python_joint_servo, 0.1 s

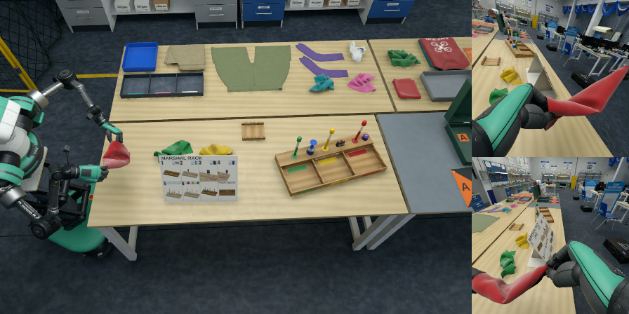R joints 56 40 -11 119 54 -97 64, 519 -186 376, 22 54 -82, 96 -28 7, 0, tips 14 47 122, 22 52 126, 3 46 125, -12 47 122, -28 49 110. L joints 96 54 -87 114 75 -35 80, 516 4 275, -6 -75 -66, -100 9 -1, 0, tips 13 -47 123, 23 -50 126, 4 -50 126, -12 -47 122, -27 -49 110. Torso joints 259. Base. Camera 1069 -1027 1725, 5 53 -84, 100 -9 0
right.servo_j([0.976, 0.697, -0.198, 2.083, 0.934, -1.698, 1.125])
right.gripper.move(0.000)
right.move_thumb(0.014, 0.047, 0.122)
right.move_index(0.022, 0.052, 0.126)
right.move_middle(0.003, 0.046, 0.125)
right.move_ring(-0.012, 0.047, 0.122)
right.move_little(-0.028, 0.049, 0.110)
left.servo_j([1.669, 0.939, -1.518, 1.992, 1.315, -0.616, 1.388])
left.gripper.move(0.000)
left.move_thumb(0.013, -0.047, 0.123)
left.move_index(0.023, -0.050, 0.126)
left.move_middle(0.004, -0.050, 0.126)
left.move_ring(-0.012, -0.047, 0.122)
left.move_little(-0.027, -0.049, 0.110)
torso.move(0.259)
base.move(0.000, 0.000, 0.000)

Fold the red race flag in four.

right.servo_j([0.950, 0.726, -0.209, 2.113, 0.926, -1.700, 1.086])
right.move_thumb(0.020, 0.077, 0.104)
right.move_index(0.019, 0.028, 0.114)
right.move_middle(0.005, 0.037, 0.119)
right.move_ring(-0.012, 0.048, 0.122)
right.move_little(-0.027, 0.049, 0.110)
left.servo_j([1.688, 0.945, -1.522, 2.026, 1.250, -0.670, 1.438])
left.move_thumb(0.020, -0.080, 0.104)
left.move_index(0.018, -0.028, 0.115)
left.move_middle(0.005, -0.038, 0.120)
left.move_little(-0.027, -0.050, 0.110)
